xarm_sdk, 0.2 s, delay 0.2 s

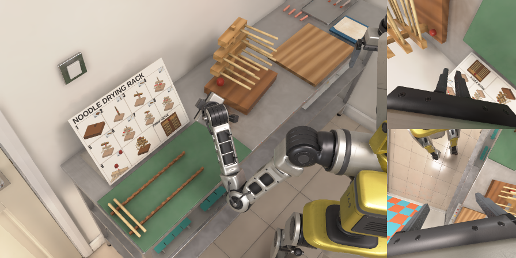R 340 29 445, 0 0 -100, 0 100 0, 110. L 300 538 199, 69 30 -65, -71 41 -57, 17. Base. Camera -570 427 1253, 58 10 -81, 17 -99 0
right.set_servo_cartesian([340.0, 28.8, 444.9, 179.9, 0.0, -180.0])
right.set_gripper_position(850)
left.set_servo_cartesian([300.3, 537.8, 198.5, -139.0, 30.2, -96.4])
left.set_gripper_position(130)
base.move(0.0, 0.0, 0.0)

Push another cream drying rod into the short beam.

right.set_servo_cartesian([340.1, 28.8, 444.9, 180.0, 0.0, -180.0])
left.set_servo_cartesian([207.9, 581.5, 170.6, -148.4, 32.7, -102.4])
